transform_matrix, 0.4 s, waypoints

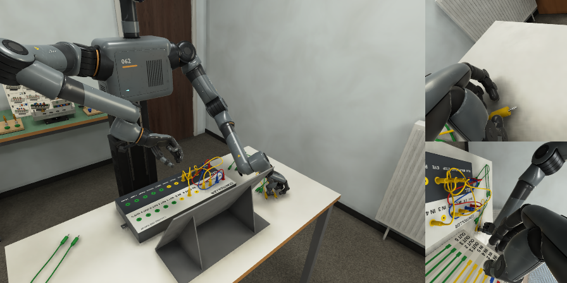R 389 -34 249, 70 24 -67, -33 94 0, 24, tips 17 27 123, 25 67 125, 6 67 125, -13 40 67. L 580 380 5, 0 0 -100, -30 -95 1, 11, tips 17 -27 107, 26 -66 109, 6 -44 75, -13 -40 67. Base. Camera 1104 -448 763, -68 57 -46, 63 77 2
right matrix: -0.634 -0.328 0.700 0.389 -0.219 0.945 0.244 -0.034 -0.741 0.001 -0.671 0.249; gripper: 0.024; thumb: 0.017 0.027 0.123; index: 0.025 0.067 0.125; middle: 0.006 0.067 0.125; ring: -0.013 0.040 0.067
left matrix: 0.954 -0.300 -0.004 0.580 -0.300 -0.954 -0.005 0.380 -0.002 0.006 -1.000 0.005; gripper: 0.011; thumb: 0.017 -0.027 0.107; index: 0.026 -0.066 0.109; middle: 0.006 -0.044 0.075; ring: -0.013 -0.040 0.067
base: 0.000 0.000 0.000

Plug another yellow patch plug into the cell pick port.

right index: 0.026 0.067 0.125; ring: -0.013 0.041 0.067
left matrix: 0.954 -0.300 -0.004 0.582 -0.300 -0.954 -0.004 0.388 -0.002 0.005 -1.000 -0.002; index: 0.025 -0.065 0.108; middle: 0.006 -0.044 0.074; ring: -0.013 -0.040 0.066
base: 0.001 0.000 0.000
